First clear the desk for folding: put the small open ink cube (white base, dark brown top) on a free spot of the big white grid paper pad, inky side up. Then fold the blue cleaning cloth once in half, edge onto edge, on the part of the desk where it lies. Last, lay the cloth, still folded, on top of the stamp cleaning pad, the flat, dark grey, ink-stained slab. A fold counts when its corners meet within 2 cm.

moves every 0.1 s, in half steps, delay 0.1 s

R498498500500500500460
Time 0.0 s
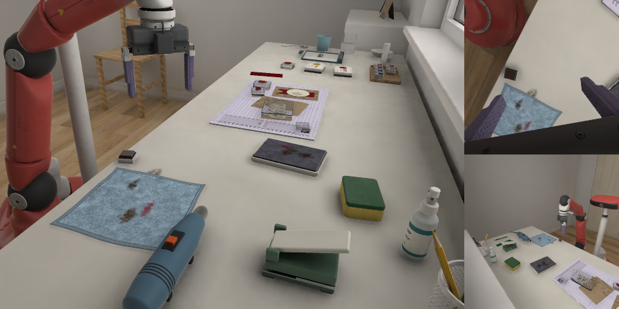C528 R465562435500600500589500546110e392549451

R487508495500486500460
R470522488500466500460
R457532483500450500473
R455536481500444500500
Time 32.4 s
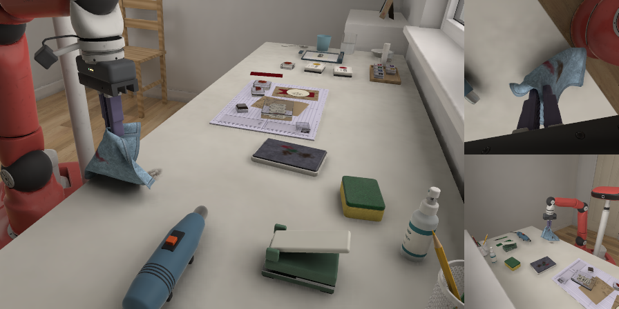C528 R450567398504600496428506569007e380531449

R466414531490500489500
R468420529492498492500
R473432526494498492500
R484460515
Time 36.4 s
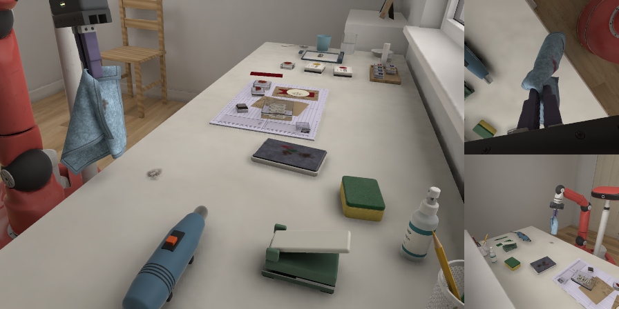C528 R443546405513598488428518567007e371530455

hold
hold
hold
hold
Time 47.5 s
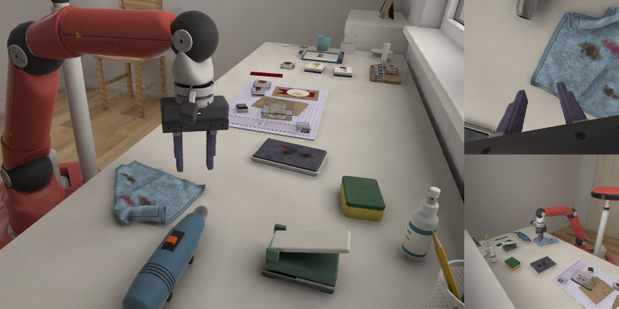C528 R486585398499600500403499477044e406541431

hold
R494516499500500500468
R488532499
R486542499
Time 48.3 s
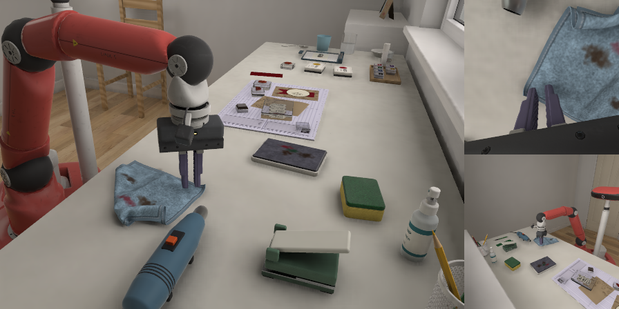C528 R484595397499600500403499476012e404539432

R519504530500490500500
R527502542500484500500
R529502548500482500500
R531502551500482500500
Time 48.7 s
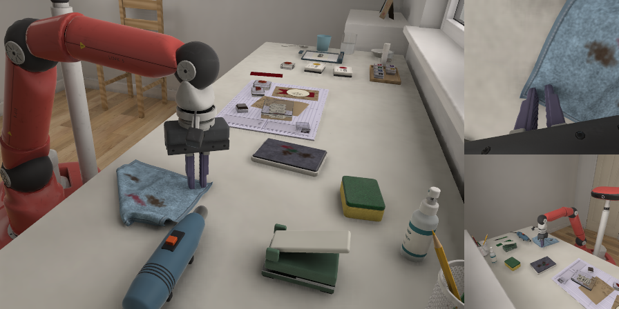C528 R487597402500600500405500470012e405540433

R530502553500482500500e521506514
R526502554502480500500
R521502557502480500500
R513502555500478500500
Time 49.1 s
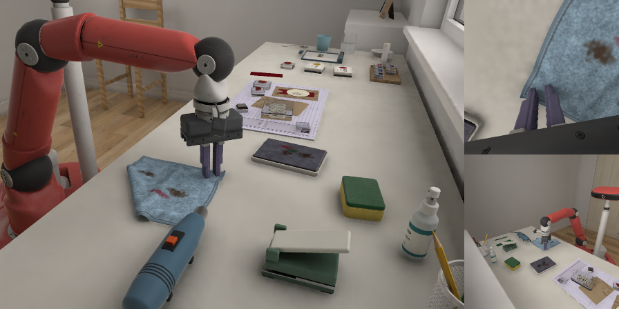C528 R493597413500600500409500458012e409541435

R508502560500476500500
R499502562500476500500
R493502560500474500500
R489502559500474500500
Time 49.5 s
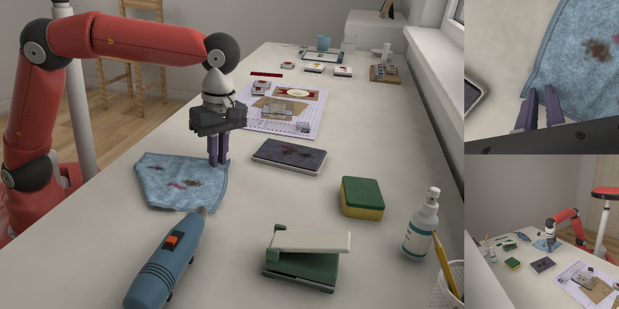C528 R495597425500600500417500444012e409540438

R487502559502474500500
R485502560502474500500
R486502558500476500500
R485502560500476500500
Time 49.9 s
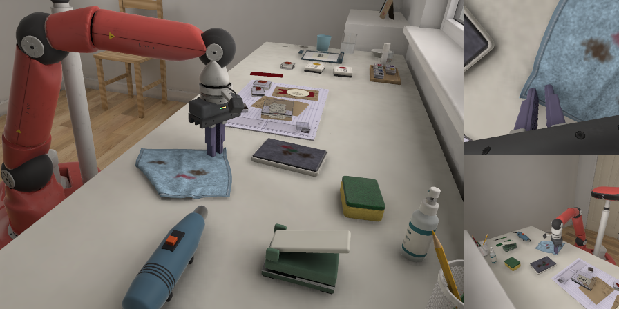C528 R493597437500600500429500429012e405538442

R486502558500474500500
R486502554500476502500
R488502549500480502500
R492502531502486500500
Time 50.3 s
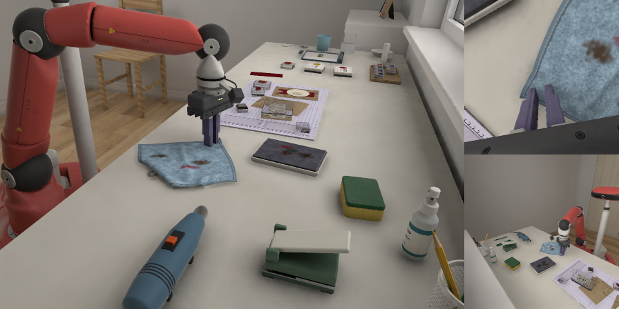C528 R490597448500600499443500418012e403536445

R495502513
hold
R498502501
R499502504
R504502516
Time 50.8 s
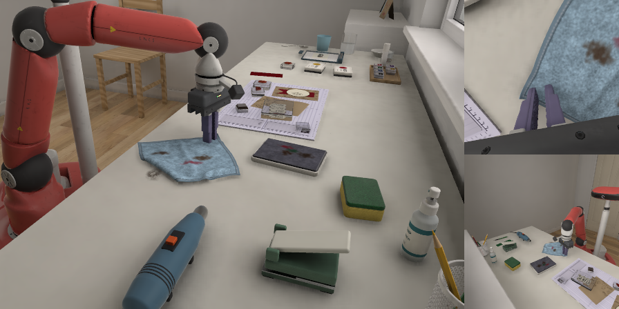C528 R489597452500600500448500415012e402536446

R509502531
R513502540
R515502541
R515502541
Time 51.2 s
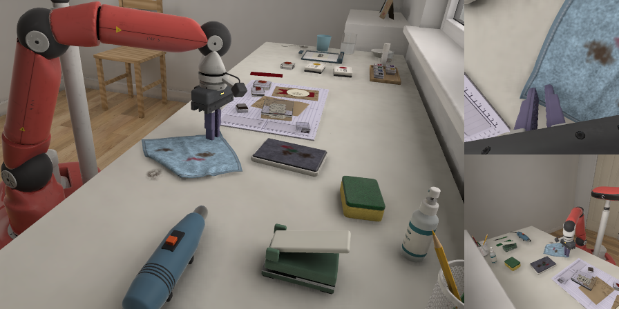C528 R491597457500600500448500415012e404537447

R513502538
R508502527
hold
R500502502
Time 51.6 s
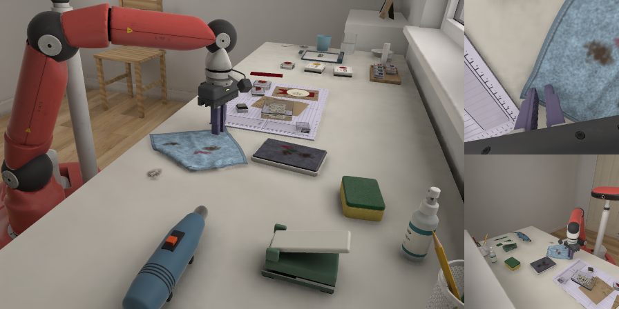C528 R494597465500600500448500415012e408538448

hold
R500496502
R503470511
R505446520500508500500
R502454515498542500500
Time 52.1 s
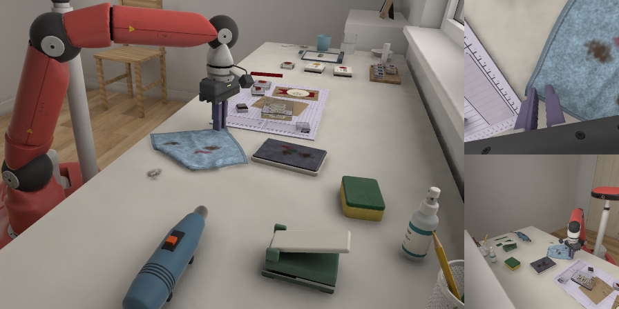C528 R495593466500600500447500415012e409539448

R499482506500580500500
R498496501500600500500
R498498500500602500500
R498498500500602500500
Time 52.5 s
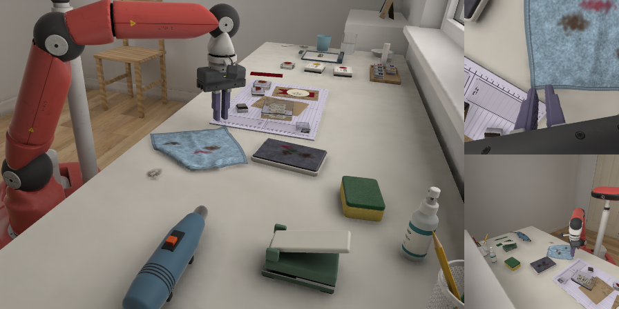C528 R495590468500600500409500458012e410539450

R498500500500602500500
R498500501500604500500
R498498501500604500500
R498498501500602500500
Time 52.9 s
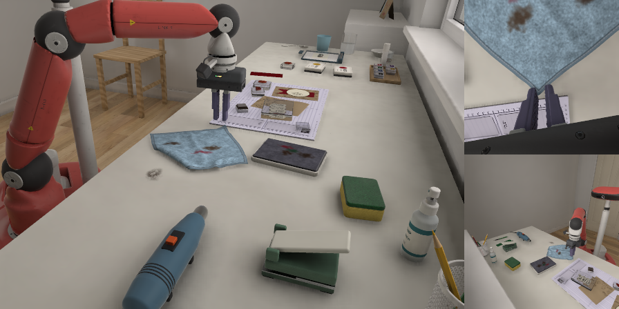C528 R495590468500600500405500532012e409538452

R498498500500602500500
R498498500500602500500
R498498500500602500500
R498498500500602500500
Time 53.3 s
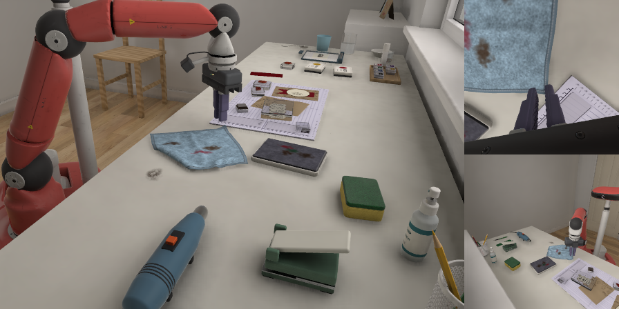C528 R495590468500600500453500588012e409538454

R498498501500602500500
R498498501500604500500e502500517
R498500500500596500500
R498500500500560500500
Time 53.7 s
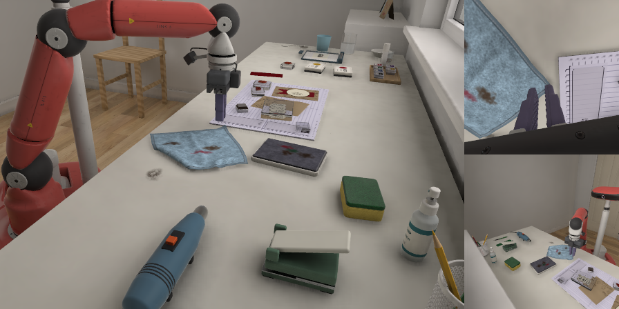C528 R495590468500600500527500596012e408538457

R498498500500522500500
hold
hold
R499510498500500500526
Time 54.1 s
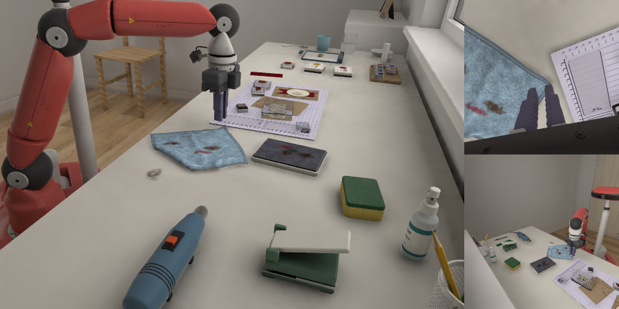C528 R495590468500600500543500590012e408538458

R499522496
R497526495
R497524497
R498522500
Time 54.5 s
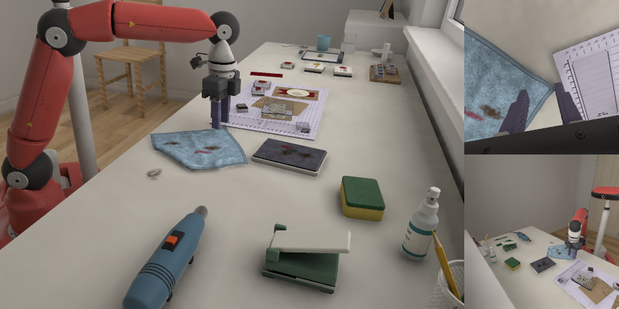C528 R495594467500600500543500590038e408538457

R498520500
R498514500
hold
hold
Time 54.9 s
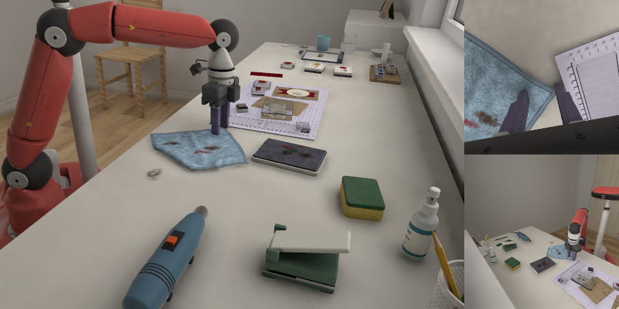C528 R495597467500600500543500590038e408538457

R498502500500500500490
R498502500500500500490
R498502500500500500490
R498502501500500500490
R498502501500500500490
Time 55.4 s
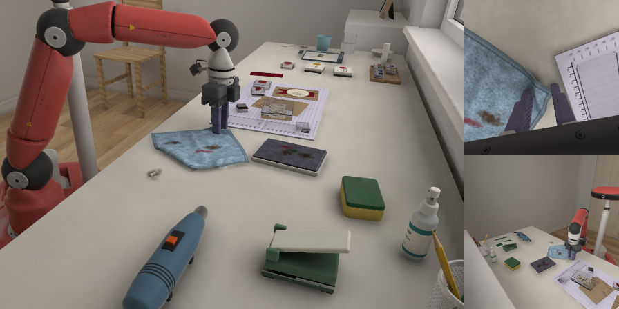C528 R495597467500600500543500590023e408538457

R500502500500500500491
R500502500500500500494
hold
R498502500500500500495
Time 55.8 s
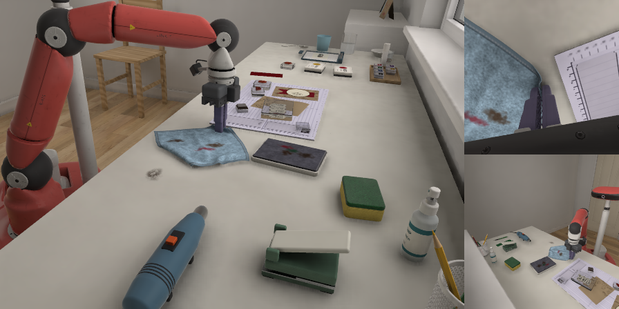C528 R495597467500600500543500590004e408538457

hold
R497498497
R492482484
R485464468
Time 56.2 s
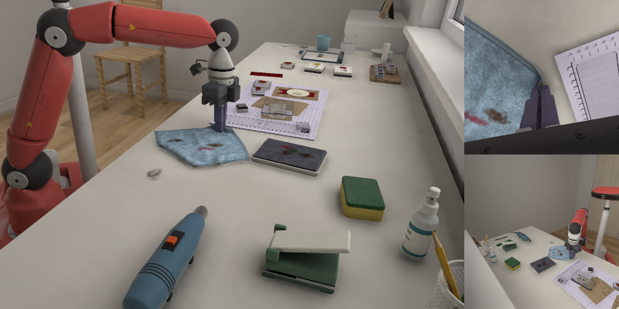C528 R495597467500600500543500590002e408538457

R480452456
R478452449
R475458442
R474466438
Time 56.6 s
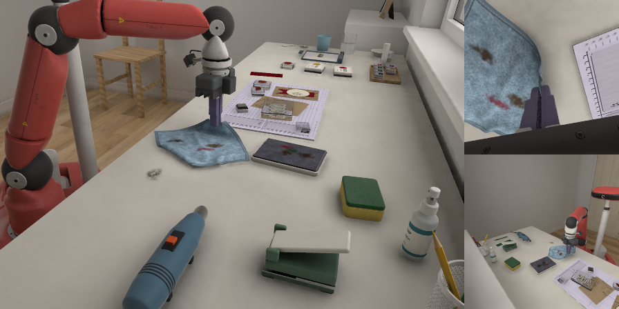C528 R492589458500600500543500590002e404536455

R471476435
R469482435500500500500
R469486435
R469488433
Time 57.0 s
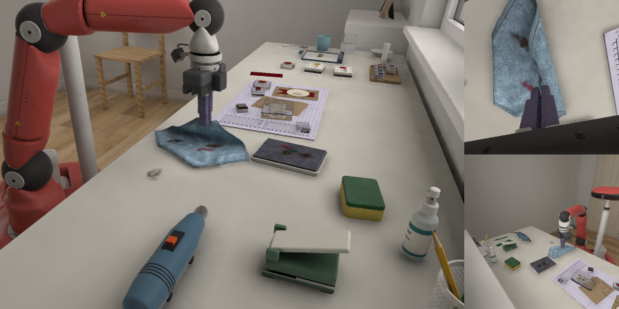C528 R486584444500600500543500590002e400535452

R468490430
R469490433
R469492435
R467498432
